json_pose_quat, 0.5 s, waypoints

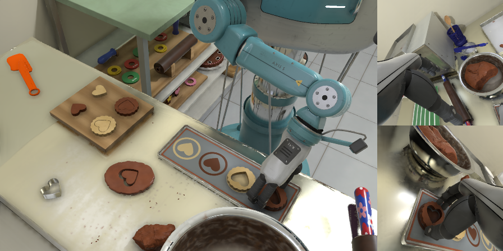R 453 -13 22, 1 0 -100, 77 -64 1, 50, tips 15 12 124, 21 79 125, 4 77 125. L 512 38 407, 0 0 -100, -100 0 0, 96, tips 15 12 123, 21 -106 124, 4 -106 125. Base. Camera 848 -120 640, -65 -12 -75, -21 98 3
{"right": {"position": [0.453, -0.013, 0.022], "rotation": [0.004, 0.906, 0.422, 0.004], "gripper": 0.050, "thumb": [0.015, 0.012, 0.124], "index": [0.021, 0.079, 0.125], "middle": [0.004, 0.077, 0.125]}, "left": {"position": [0.512, 0.038, 0.407], "rotation": [0.000, -0.707, 0.707, 0.000], "gripper": 0.096, "thumb": [0.015, 0.012, 0.123], "index": [0.021, -0.106, 0.124], "middle": [0.004, -0.106, 0.125]}, "base": [0.000, 0.000, 0.000]}

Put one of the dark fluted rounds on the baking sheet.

{"right": {"position": [0.453, -0.013, 0.018], "rotation": [0.003, 0.906, 0.423, 0.004], "gripper": 0.036, "thumb": [0.016, 0.023, 0.123], "index": [0.021, 0.071, 0.124], "middle": [0.004, 0.073, 0.125]}, "base": [-0.001, 0.000, 0.000]}
